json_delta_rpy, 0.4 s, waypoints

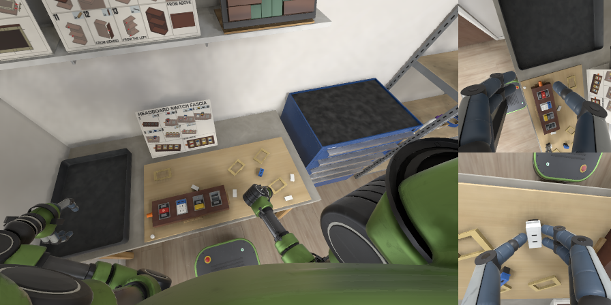R 342 -233 48, 13 5 -99, -18 98 2, 22, tips 0 -20 145, 12 19 147, -12 19 147. L 335 464 380, 20 14 -97, 93 -33 14, 59, tips 0 39 145, 12 -38 147, -12 -38 146. Base. Head -14 59. Camera 97 -16 1010, 50 -12 -86, -24 -97 0

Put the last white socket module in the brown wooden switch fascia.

{"right": {"position": {"x": -0.4, "y": 0.0, "z": 11.2}, "rotation": {"roll": 0.2, "pitch": 0.4, "yaw": 0.8}, "grip": 0.02, "thumb": {"thumb_x": 0.0, "thumb_y": 12.1, "thumb_z": -3.9}, "index": {"index_x": 0.0, "index_y": -11.2, "index_z": -4.0}, "middle": {"middle_x": 0.0, "middle_y": -10.7, "middle_z": -3.5}}, "left": {"position": {"x": -0.2, "y": 0.2, "z": 0.0}, "rotation": {"roll": -0.2, "pitch": 0.1, "yaw": -0.2}, "thumb": {"thumb_x": 0.0, "thumb_y": -0.3, "thumb_z": 0.0}, "index": {"index_x": 0.0, "index_y": -0.1, "index_z": 0.0}, "middle": {"middle_x": 0.0, "middle_y": -0.3, "middle_z": 0.0}}, "base": {"forward": 0.0, "left": -0.2, "turn_left": 0.0}, "head": {"pan": 0.2, "tilt": 0.0}}
